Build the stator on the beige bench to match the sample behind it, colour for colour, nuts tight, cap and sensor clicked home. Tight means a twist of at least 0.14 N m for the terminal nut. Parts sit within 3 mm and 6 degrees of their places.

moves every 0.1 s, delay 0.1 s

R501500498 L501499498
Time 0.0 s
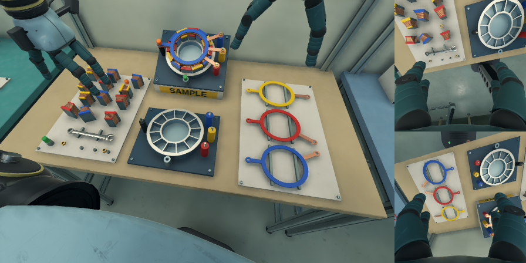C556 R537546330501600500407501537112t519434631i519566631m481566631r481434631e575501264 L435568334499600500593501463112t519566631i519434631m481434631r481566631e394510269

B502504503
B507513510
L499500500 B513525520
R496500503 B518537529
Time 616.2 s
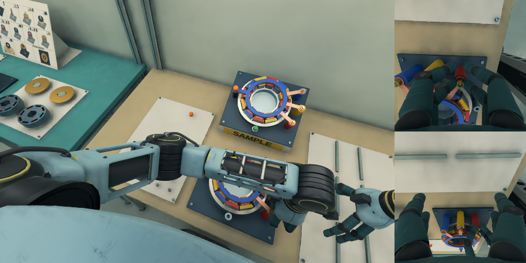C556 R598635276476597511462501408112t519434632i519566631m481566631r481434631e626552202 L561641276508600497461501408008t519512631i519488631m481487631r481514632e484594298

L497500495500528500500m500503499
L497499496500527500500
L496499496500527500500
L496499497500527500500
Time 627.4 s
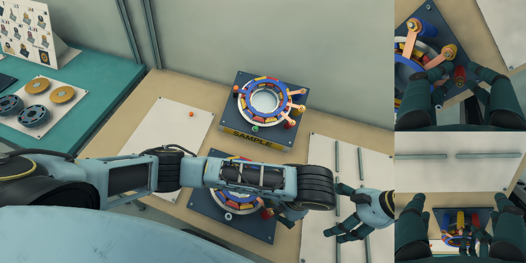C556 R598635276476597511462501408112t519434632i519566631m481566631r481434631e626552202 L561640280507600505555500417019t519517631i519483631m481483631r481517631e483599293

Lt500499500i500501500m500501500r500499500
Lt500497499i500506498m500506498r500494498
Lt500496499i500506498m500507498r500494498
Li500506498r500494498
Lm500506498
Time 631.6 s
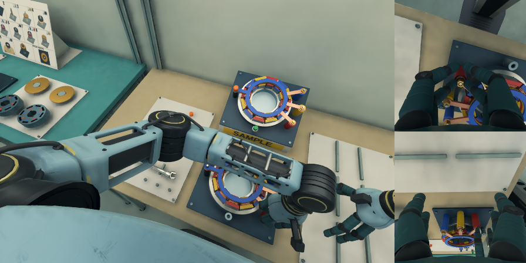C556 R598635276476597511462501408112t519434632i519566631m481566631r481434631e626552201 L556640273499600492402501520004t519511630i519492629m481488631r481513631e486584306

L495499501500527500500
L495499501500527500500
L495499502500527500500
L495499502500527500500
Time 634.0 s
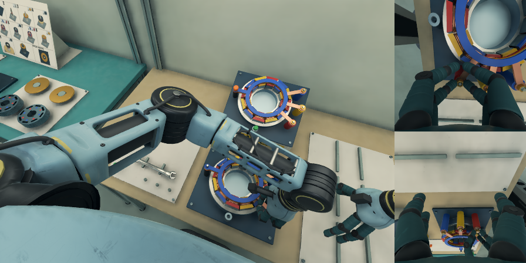C556 R598635276476597511462501408112t519434632i519566631m481566631r481434631e626552201 L552640279492600502537501593004t519511630i519492629m481487631r481513630e489573311

L501500503501527500500
L501500503500527500500
L501500503500527500500
L502500503500527500500
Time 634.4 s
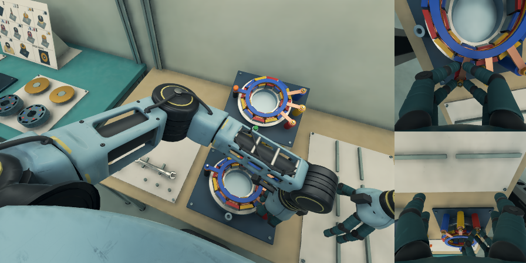C556 R598635276476597511462501408112t519434632i519566631m481566631r481434631e626552201 L553641280493600504565501576004t519511630i519492629m481487631r481513630e490571311

L502500502500527500500
L502499502500527500500
L502499502500527500500
L503500502500528499500
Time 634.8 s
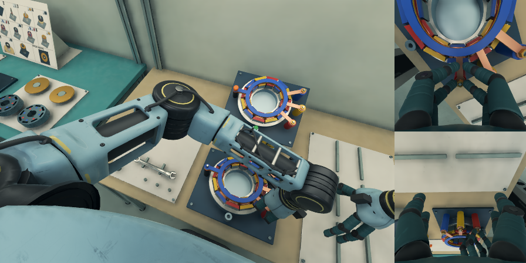C556 R598635276476597511462501408112t519434632i519566631m481566631r481434631e626552201 L554641281494600506584501554004t519511630i519492629m481487631r481513630e490569311

L503500501500528499500e503492501
L502500501500528499500
L502499501500526500500
L502499501500522500500
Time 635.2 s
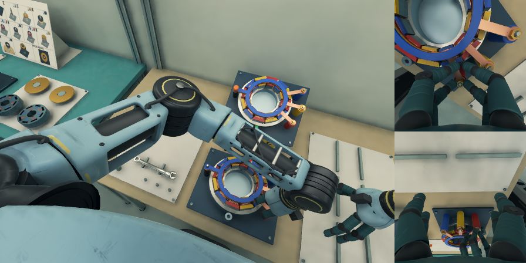C556 R598635276476597511462501408112t519434632i519566631m481566631r481434631e626552201 L555640282497600507596501527004t519511630i519492629m481487631r481513630e491567312

L501499500500517500500
hold
hold
hold
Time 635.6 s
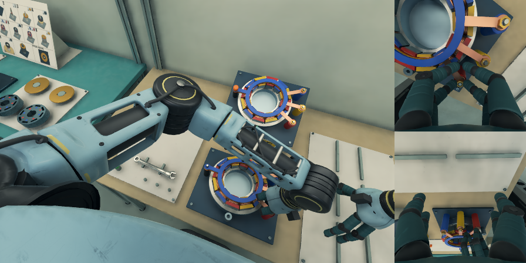C556 R598635276476597511462501408112t519434632i519566631m481566631r481434631e626552201 L556640282498600508599501512004t519511630i519492629m481487631r481513630e491566312

hold
hold
L498499500500497500500t500501500i500499500m500504498r500496499
L498498500500495500500t500503500i500495501m500500499r500500499
L498498500500495500500t500507501i500491502m500496500r500504500
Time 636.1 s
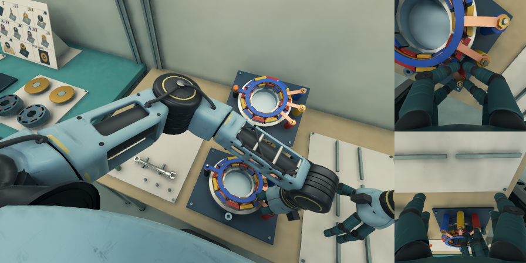C556 R598635276476597511462501408112t519434632i519566631m481566631r481434631e626552201 L556640282498600508599501514005t519512630i519491629m481487631r481513631e491566312

Lt500507501i500490502m500494500r500506500
Lm500494501r500506501
Lm500497501r500503501
hold
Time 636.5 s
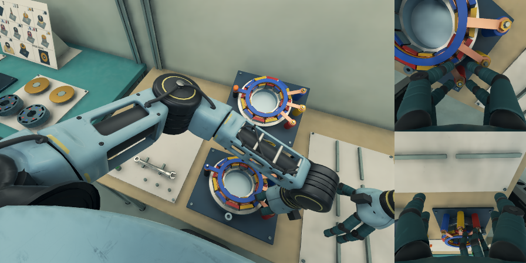C556 R598635276476597511462501408112t519434632i519566631m481566631r481434631e626552201 L556640282498600507599501517022t519519631i519481631m481481631r481519631e491566312

L499499499
L499499499500499500500
L498498499500495500500
L497496499500490500500
L496495498500481500500
L495495498501472500500
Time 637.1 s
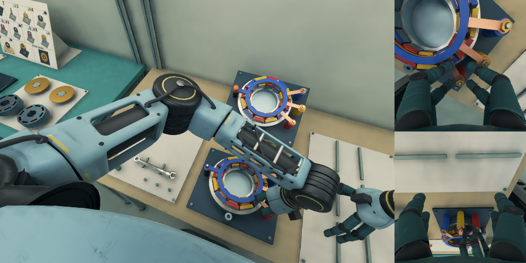C556 R598635276476597511462501408112t519434632i519566631m481566631r481434631e626552201 L555639282497600507597501523022t519519631i519481631m481481631r481519631e491567312

L493497497501461500500
L493498495500451500500
L492499493500441500500
L492500491500433500500e497512497
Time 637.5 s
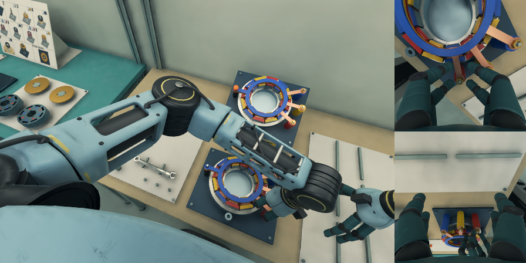C556 R598635276476597511462501408112t519434632i519566631m481566631r481434631e626552201 L554638281494600506579501561022t519519631i519481631m481481631r481519631e490569312

L493500491500429500500
L494500490500427500500
L497499489500426500500
L499499488500426500500
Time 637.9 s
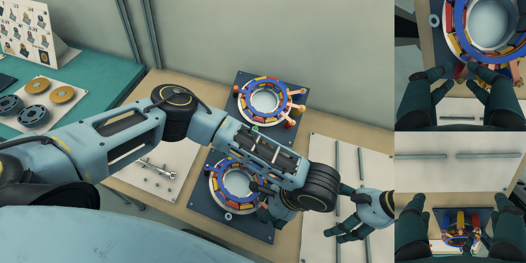C556 R598635276476597511462501408112t519434632i519566631m481566631r481434631e626552201 L552639278492600500516501599022t519519631i519481631m481481632r481519631e488574311

L502499489500426500500
L504499490500426500500
L505499491500425500500e497514493
L507500493500425500500
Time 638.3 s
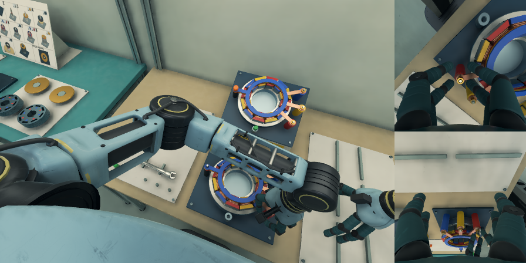C556 R598635276476597511462501408112t519434632i519566631m481566631r481434631e626552201 L553638274494600495441501581022t519519631i519481631m481481632r481519631e487579309

L508500494500425500500
L509500496500426500500
L509499498500426500500
L509499501500426499500
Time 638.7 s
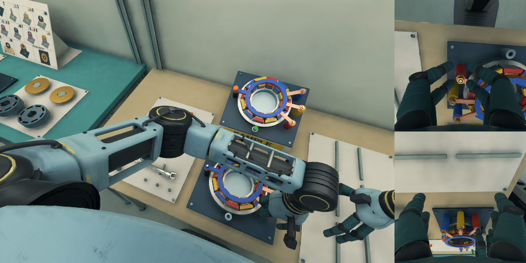C556 R598635276476597511462501408112t519434632i519566631m481566631r481434631e626552202 L557639273499600492401500513022t519519631i519481631m481481632r481519631e486584306

L509499503500426499500
L508500505500426499500e496515491
L506500507500426500500
L505500508500425500500
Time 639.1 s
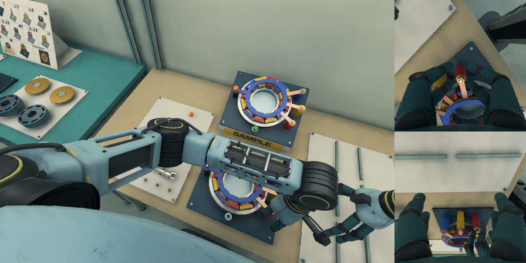C556 R598635276476597511462501408112t519434632i519566631m481566631r481434631e626553202 L560639274505600494421500438022t519519631i519481631m481481632r481519631e485589303

L503500509501425500500
L501500509501426500500
L499500508501430499500
L498501508501436499500e498513485
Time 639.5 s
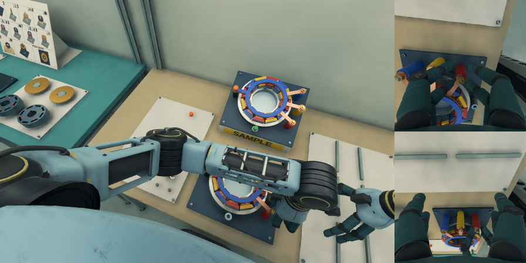C556 R598635276476597511462501408112t519434632i519566631m481566631r481434631e626552201 L561639277507600499489500401022t519519631i519481631m481481632r481519631e484594298

L497502507501445499500e499510487
L497503506501454500500e500508489
L497503504501465500500
L497503502500475500500
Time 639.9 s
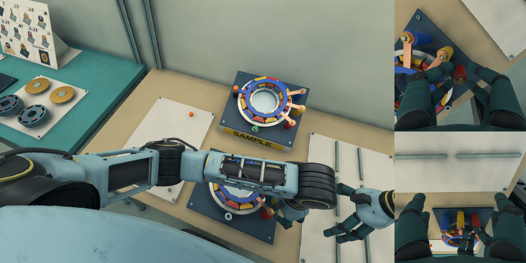C556 R598635276476597511462501408112t519434632i519566631m481566631r481434631e626553202 L561640280507600504547500412022t519519631i519481631m481481632r481519631e483598295

hold
L498501500500493500500
hold
hold
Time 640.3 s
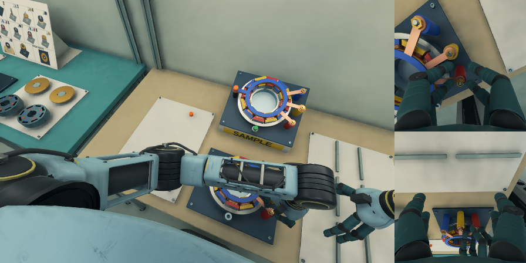C556 R598635276476597511462501408112t519434632i519566631m481566631r481434631e626552202 L560640281506600505560500420022t519519631i519481631m481481632r481519631e483599293

hold
hold
Lt500496500i500505500m500506499r500494499
Lr500494499
Lt500496500m500506500r500495500
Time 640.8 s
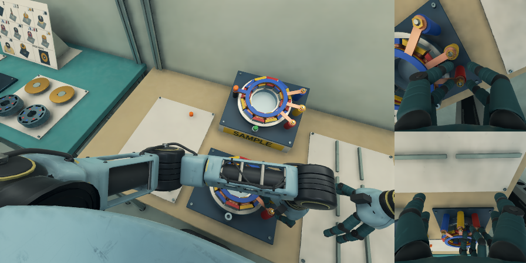C556 R598635276476597511462501408112t519434632i519566631m481566631r481434631e626552202 L560640281506600505561501421019t519517631i519483631m481483631r481517631e483599293

Lt500499500i500501500m500502500r500499500
Lt500497499i500506498m500506498r500495498
Lt500497499r500494498
Lt500496499i500506498m500507498r500494498
Lm500506498
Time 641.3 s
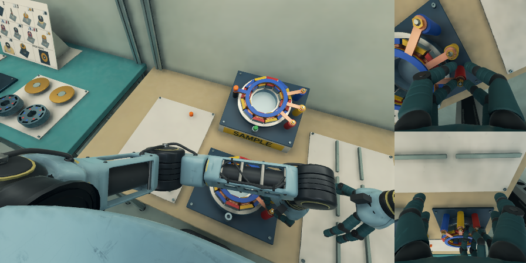C556 R598635276476597511462501408112t519434632i519566631m481566631r481434631e626552202 L560640281506600505561501421008t519513630i519489630m481487631r481513630e483599293

hold
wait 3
L499500499500505500500
L499500498500510500500
L500499497500517500500
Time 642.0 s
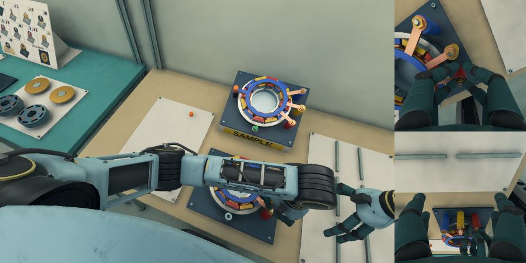C556 R598635276476597511462501408112t519434632i519566631m481566631r481434631e626552202 L560640281506600505560501420003t519511630i519491629m481487631r481513630e483598293

L500499496500522500500
L500499496500525500500
L500500495500527499500
L500500495500527499500
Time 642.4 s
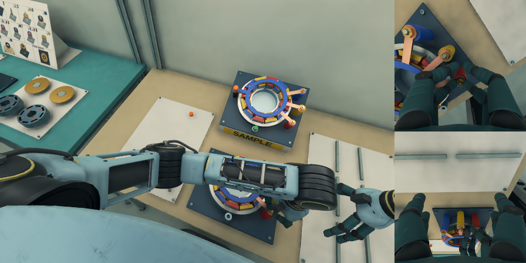C556 R598635276476597511462501408112t519434632i519566631m481566631r481434631e626552201 L561640280507600504539501408003t519511630i519491629m481487631r481513630e483597295

L499500495500527500500
L499500495500527500500e502492509
L499500495500528500500
L499500495500528500500
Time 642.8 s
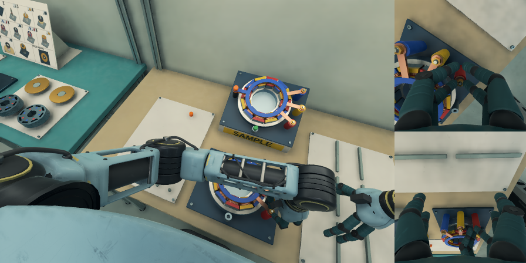C556 R598635276476597511462501408112t519434632i519566631m481566631r481434631e626552201 L561640278508600502515501401003t519511630i519491629m481487631r481513630e483596297

L498500495500527500500
L498501495499527500500
L498501496499527500500
L498501496500527500500
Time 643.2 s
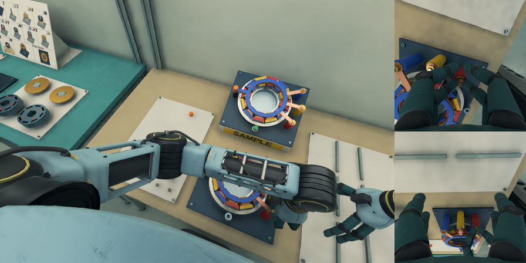C556 R598635276476597511462501408112t519434632i519566631m481566631r481434631e626552201 L561640277508600499481501402003t519511630i519491629m481487631r481513630e484593300

L498501496500527500500
L497501496500527499500
L497501496499527500500
L496500496500528500500
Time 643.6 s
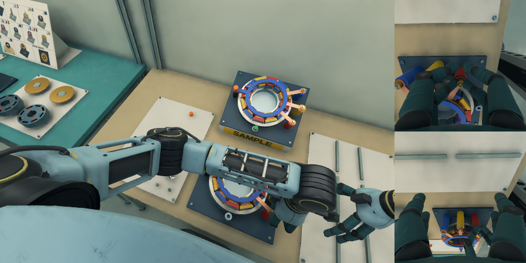C556 R598635276476597511462501408112t519434632i519566631m481566631r481434631e626552202 L561640275507600497454501411003t519511630i519491629m481487631r481513630e484591301

L496500497500528500500
L496500497500527500500
L496500497499527500500e501492506
L495501497499527500500e502491506
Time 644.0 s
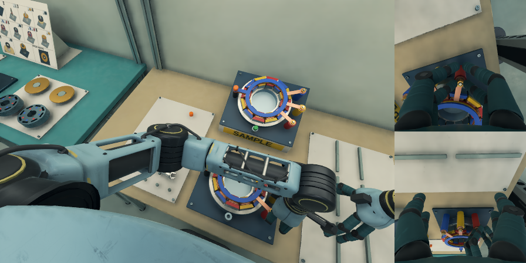C556 R598635276476597511462501408112t519434632i519566631m481566631r481434631e626552202 L561640274506600495432501426003t519511630i519491629m481488631r481513631e485590302

L495501498500527500500
L495501498500527500500
L495501498500527500500
L495500498499528500500
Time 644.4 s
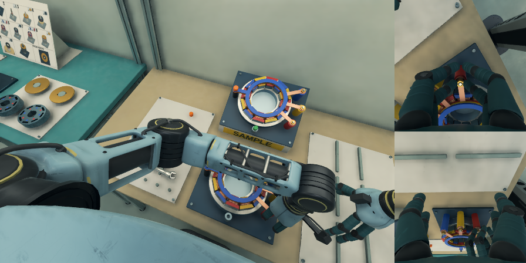C556 R598635276476597511462501408112t519434632i519566631m481566631r481434631e626553202 L559641273504600494412500452003t519511630i519491629m481488631r481513631e485587304

L495500499499528500500
L495500499500527500500r500494498
L495500499500527500500
L495499499500527500500
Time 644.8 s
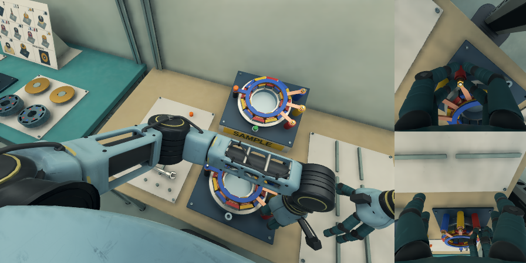C556 R598635276476597511462501408112t519434632i519566631m481566631r481434631e626552202 L558641273502600492403500477003t519511630i519491629m481488631r481513631e486586305

L495498499500527500500
L495498500500527500500
L494499500500528500500
L495499500500528500500
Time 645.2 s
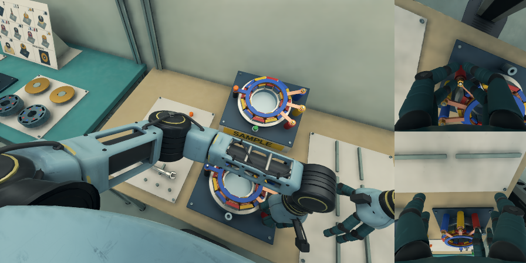C556 R598635276476597511462501408112t519434632i519566631m481566631r481434631e626552202 L557640273500600492400500509003t519511630i519491629m481488631r481513631e486584306

L495499501500528500500
L495499501500527500500
L495499501500527500500
L495500501500527500500
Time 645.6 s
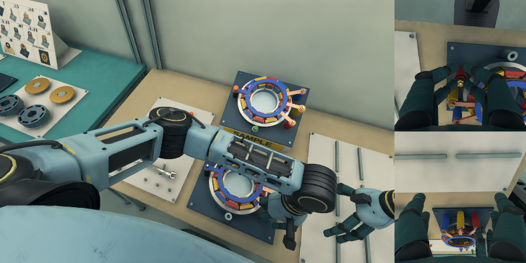C556 R598635276476597511462501408112t519434632i519566631m481566631r481434631e626552202 L556640273498600493406500535003t519511630i519491629m481488630r481513631e487583307

L495500502500527500500
L496500502500527500500
L496499503500527500500
L496500503500528500500e503491504
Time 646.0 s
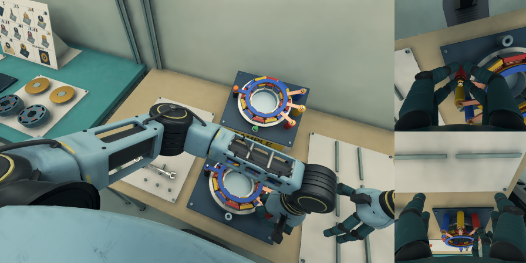C556 R598635276476597511462501408112t519434632i519566631m481566631r481434631e626552202 L554640273496600494420500561003t519511630i519491629m481488630r481513631e487581308

L496500503500528500500e503491504
L496500503500527500500e503491503
L497499503500527500500
L497499503500527500500
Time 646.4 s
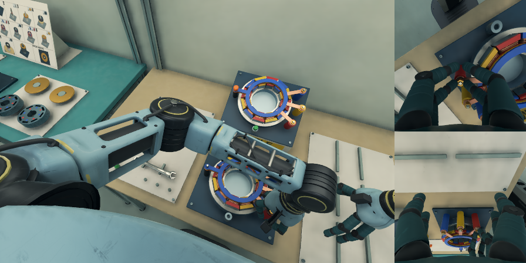C556 R598635276476597511462501408112t519434632i519566631m481566631r481434631e626552202 L553640274494600495445500583003t519511630i519491629m481488630r481513631e488578310

L497499503500527500500
L498499503500527500500
L498500503500527500500
L498500504500527500500
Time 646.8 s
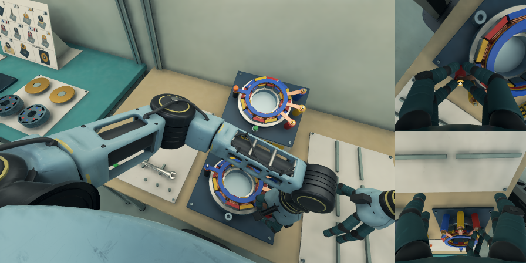C556 R598635276476597511462501408112t519434632i519566631m481566631r481434631e626552202 L552640276493600497471501596003t519511630i519491629m481488630r481513631e488576310

L498500504500528500500
L499500504500528500500
L499501504500527500500
L499501504500527500500
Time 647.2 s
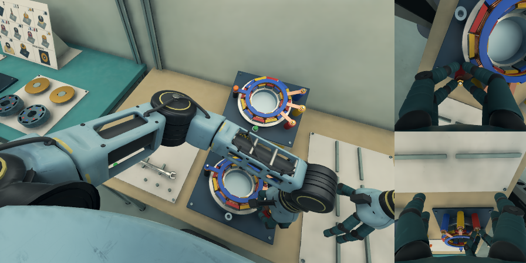C556 R598635276476597511462501408112t519434632i519566631m481566631r481434631e626552202 L552640277492600499501501600003t519511630i519491629m481488630r481513630e489574311

L499501504500527500500
L499501504500527500500
L500502504500527500500
L500501504500527500500
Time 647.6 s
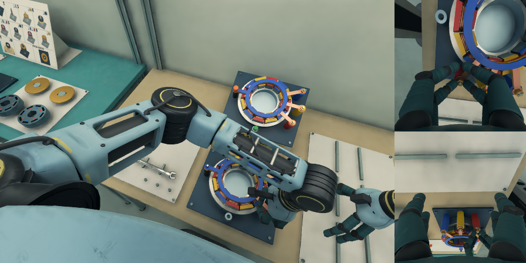C556 R598635276476597511462501408112t519434632i519566631m481566631r481434631e626552202 L552641278492600501530501595003t519511630i519491629m481488631r481513630e489573311

L500501503500527500500
L500501503501527500500
L501501503501528500500
L501501503500528500500
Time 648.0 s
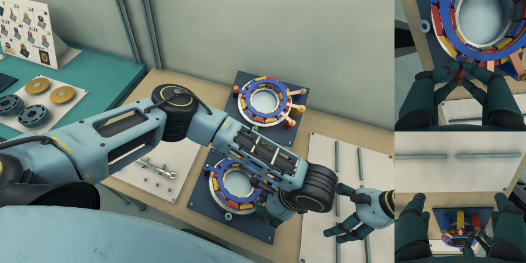C556 R598635276476597511462501408112t519434632i519566631m481566631r481434631e626552202 L553641280493600503553501585003t519511630i519491629m481488631r481512630e490571311

L501501502500527500500
L502501502500527500500e504492501
L502501502500527500500
L503501502500527500500
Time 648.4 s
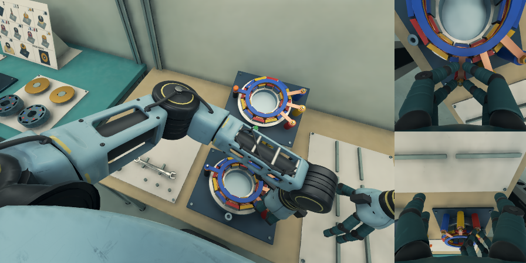C556 R598635276476597511462501408112t519434632i519566631m481566631r481434631e626552201 L553641281494600505576501565003t519511630i519491629m481488631r481513630e490570312

L503500502500527500500
L503500501501527500500
L502500501501527500500
L502500501501523500500
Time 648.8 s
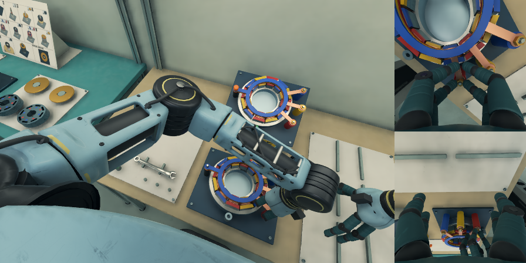C556 R598634276476597511462501408112t519434632i519566631m481566631r481434631e626552201 L555640282496600507593501537003t519511630i519491629m481487631r481512630e491567312

L501500501500517500500
L500500500500510500500
hold
hold
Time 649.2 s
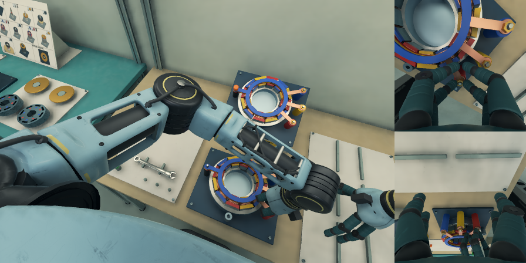C556 R598635276476597511462501408112t519434632i519566631m481566631r481434631e626552201 L556640282497600508598501520003t519511630i519491629m481488631r481512630e491566312

hold
hold
L498499500500497499500
L498498499500495499500t500502500i500498501m500502499r500498499
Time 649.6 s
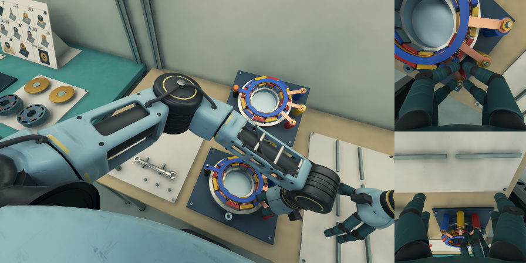C556 R598635276476597511462501408112t519434632i519566631m481566631r481434631e626552201 L556640282497600508598501519003t519511630i519491629m481488631r481512630e491566312

L498498499500495500500t500506501i500493502m500497500r500503500
Lt500508501i500490502m500494500r500506500
Lm500494501r500507501
Li500494501r500505501
